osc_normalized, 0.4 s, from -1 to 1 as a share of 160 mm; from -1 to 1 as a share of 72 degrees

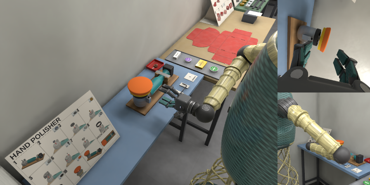R 530 -135 161, 100 -4 -5, 5 -1 100, 76. Base. Camera 162 527 929, 44 -55 -71, -80 -59 -4

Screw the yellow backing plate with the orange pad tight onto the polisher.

[-0.225, 0.236, 0.137, 0.012, 0.075, -0.104, -0.75, 0.000, 0.000, 0.000]
